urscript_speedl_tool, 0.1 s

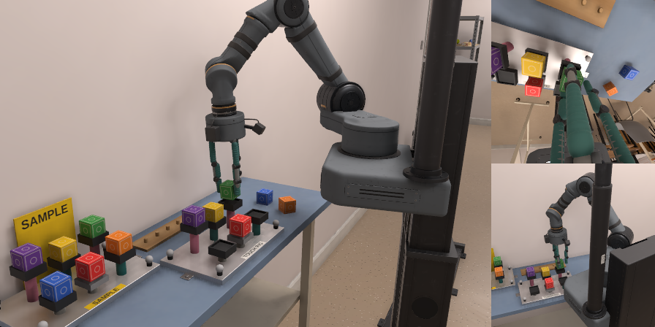R -37 412 1143, 8 100 2, -49 3 87, 47. Base. Camera 543, 0 29 96, 100 0 0

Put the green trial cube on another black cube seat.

speedl(in_tool([0.000, 0.000, 0.000, 0.00, 0.00, 0.00]), a=5)
rq_move(169)
set_base([0.000, 0.000, 0.00])
